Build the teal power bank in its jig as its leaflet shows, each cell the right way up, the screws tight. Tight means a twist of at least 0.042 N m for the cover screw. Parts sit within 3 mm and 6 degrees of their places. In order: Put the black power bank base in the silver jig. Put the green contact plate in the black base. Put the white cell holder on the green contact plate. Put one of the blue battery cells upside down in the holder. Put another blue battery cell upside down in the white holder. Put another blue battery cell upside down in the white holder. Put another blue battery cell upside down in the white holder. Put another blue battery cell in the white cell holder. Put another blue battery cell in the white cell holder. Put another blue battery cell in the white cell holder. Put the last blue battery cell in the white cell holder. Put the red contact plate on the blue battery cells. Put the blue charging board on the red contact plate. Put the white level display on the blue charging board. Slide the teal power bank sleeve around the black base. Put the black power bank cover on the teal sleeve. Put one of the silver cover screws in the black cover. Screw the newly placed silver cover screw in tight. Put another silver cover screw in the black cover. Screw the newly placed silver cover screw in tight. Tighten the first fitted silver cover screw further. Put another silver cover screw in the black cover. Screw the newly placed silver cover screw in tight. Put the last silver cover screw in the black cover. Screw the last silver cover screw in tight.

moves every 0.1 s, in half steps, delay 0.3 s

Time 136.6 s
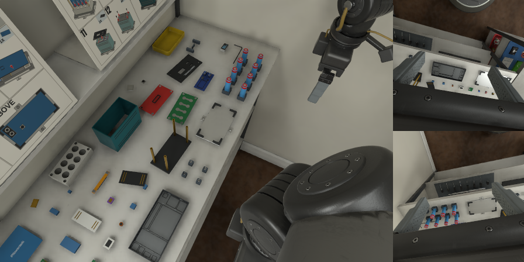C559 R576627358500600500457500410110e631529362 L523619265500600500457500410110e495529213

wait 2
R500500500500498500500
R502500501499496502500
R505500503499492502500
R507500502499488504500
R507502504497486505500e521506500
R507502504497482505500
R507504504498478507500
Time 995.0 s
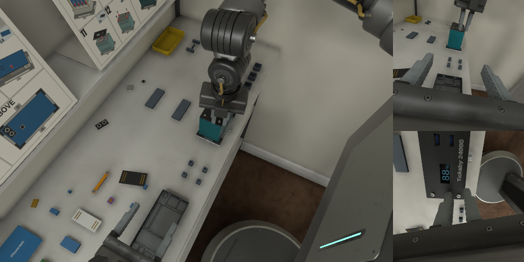C559 R519659351500600502598501480018e547575400 L481652287546514588589500454084e448603173

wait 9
R500500500500498500500
hold
R500500500500498500500
hold
hold
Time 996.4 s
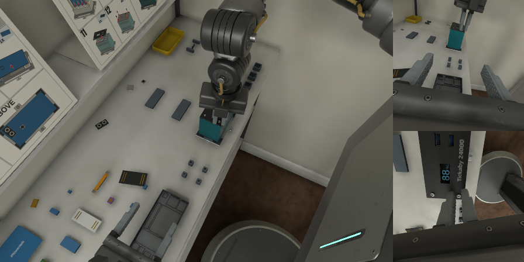C559 R519659351500600502598501481012e547575400 L481652287546514588589500454084e448603173

R502500499
hold
hold
hold
hold
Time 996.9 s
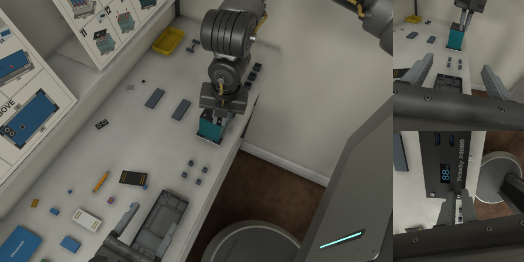C559 R519659351500600502598501481012e547575400 L481652287546514588589500454084e448603173

R500500500500500500488
hold
hold
hold
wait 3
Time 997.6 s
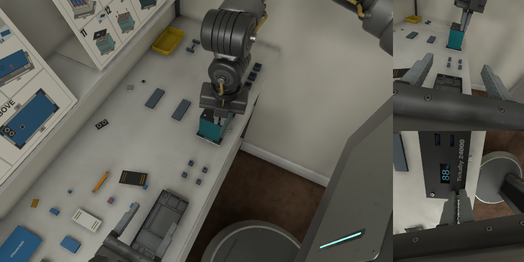C559 R519659351500600502598500481005e547575400 L481652287546514588589500454084e448603173

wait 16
R500500500500502500500
R500500500500510500500
R500500500500518500500
R500500500500520500500
R500500500500498500500
hold
hold
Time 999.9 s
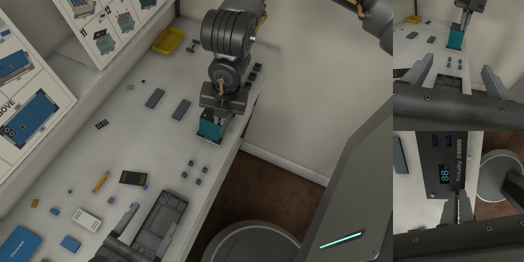C559 R519659351500600502597500475005e547575400 L481652287546514588589500454084e448603173

hold
hold
R500500500500500500514
R500500500500500500507
hold
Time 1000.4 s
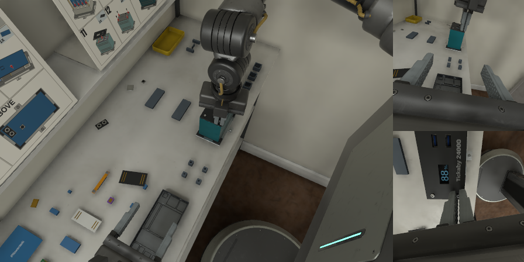C559 R519659351500600502597500476005e547575400 L481652287546514588589500454084e448603173

hold
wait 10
R500492500
R502484499500500500506e498474501
R502480501
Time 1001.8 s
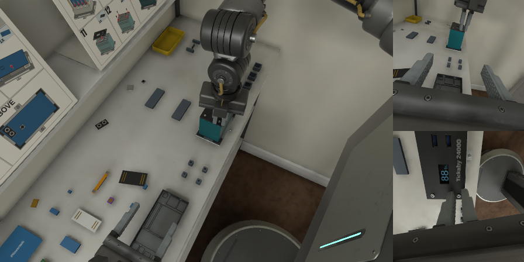C559 R519659351500600502597500476012e547575400 L481652287546514588589500454084e448603173

R503480503500500500520e501462502
R504470515e510448507
R506460529500502500513e525434514 Le500500500
R511458545500506500500e541428519
